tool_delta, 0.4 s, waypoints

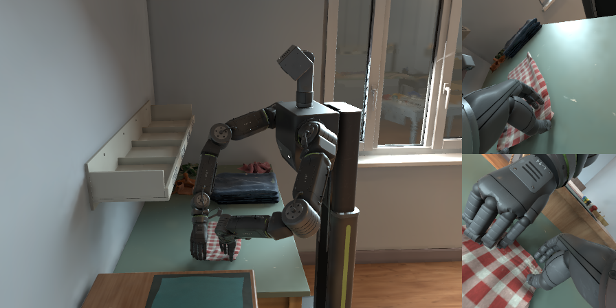R -125 848 1371, 0 100 0, 0 0 -100, 30, tips 13 18 104, 18 61 105, 3 61 105, -11 61 102, -23 63 91. L -19 850 1364, 0 100 0, 0 0 -100, 30, tips 12 -18 105, 18 -61 106, 3 -61 105, -11 -61 102, -23 -62 92. Base. Camera 867, -1 31 95, 100 2 0

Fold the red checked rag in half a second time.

R500500504500500500499t500501500i500500500m500499501r500500500l500500500 L501500504500500500499t500500500i500500499m500500500r500500500l500500500 B500500500
